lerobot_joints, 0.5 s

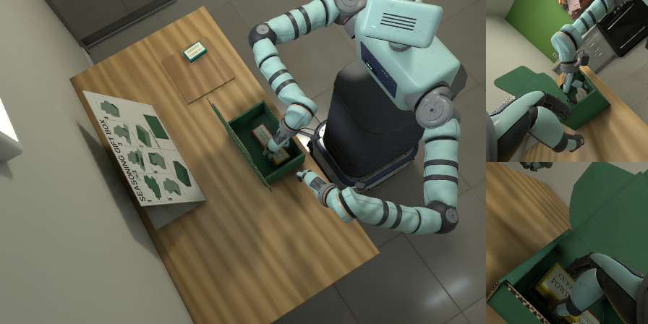R joints 105 33 -72 99 91 -107 121, 545 43 923, 0 0 -100, 100 4 0, 47, tips 13 9 105, 18 68 105, 3 68 106. L joints 70 73 -28 98 142 -87 -9, 534 206 1015, 5 -20 -98, -24 95 -21, 36, tips 13 -15 104, 18 -63 105, 3 -64 105. Torso joints 152. Base. Camera 786 450 2190, -9 -33 -94, -86 50 -9
{"right_j1.pos": 104.7, "right_j2.pos": 32.7, "right_j3.pos": -72.5, "right_j4.pos": 99.2, "right_j5.pos": 91.2, "right_j6.pos": -107.0, "right_j7.pos": 120.7, "right_grip.pos": 58, "right_thumb_x.pos": 12.5, "right_thumb_y.pos": 9.0, "right_thumb_z.pos": 104.7, "right_index_x.pos": 18.3, "right_index_y.pos": 67.9, "right_index_z.pos": 105.3, "right_middle_x.pos": 3.1, "right_middle_y.pos": 68.4, "right_middle_z.pos": 105.6, "left_j1.pos": 70.4, "left_j2.pos": 72.6, "left_j3.pos": -28.3, "left_j4.pos": 98.0, "left_j5.pos": 142.2, "left_j6.pos": -87.4, "left_j7.pos": -9.1, "left_grip.pos": 44, "left_thumb_x.pos": 12.8, "left_thumb_y.pos": -15.1, "left_thumb_z.pos": 104.4, "left_index_x.pos": 17.9, "left_index_y.pos": -63.1, "left_index_z.pos": 105.2, "left_middle_x.pos": 3.5, "left_middle_y.pos": -63.6, "left_middle_z.pos": 105.2, "t1.pos": 152.2, "forward.pos": 0.0, "left.pos": 0.0, "turn_left.pos": 0.0}

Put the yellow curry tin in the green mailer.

{"right_j1.pos": 103.9, "right_j2.pos": 32.7, "right_j3.pos": -72.7, "right_j4.pos": 99.5, "right_j5.pos": 90.2, "right_j6.pos": -106.5, "right_j7.pos": 120.6, "right_grip.pos": 39, "right_thumb_x.pos": 13.7, "right_thumb_y.pos": 31.0, "right_thumb_z.pos": 101.5, "right_index_x.pos": 17.8, "right_index_y.pos": 54.3, "right_index_z.pos": 103.4, "right_middle_x.pos": 3.2, "right_middle_y.pos": 59.9, "right_middle_z.pos": 104.1, "left_j1.pos": 70.3, "left_j2.pos": 72.6, "left_j3.pos": -28.3, "left_j4.pos": 97.9, "left_j5.pos": 142.2, "left_j6.pos": -87.4, "left_j7.pos": -9.1, "left_grip.pos": 44, "left_thumb_x.pos": 13.0, "left_thumb_y.pos": -15.1, "left_thumb_z.pos": 103.6, "left_index_x.pos": 17.9, "left_index_y.pos": -62.9, "left_index_z.pos": 105.2, "left_middle_x.pos": 3.4, "left_middle_y.pos": -63.5, "left_middle_z.pos": 105.2, "t1.pos": 152.3, "forward.pos": 0.1, "left.pos": -0.1, "turn_left.pos": 0.0}
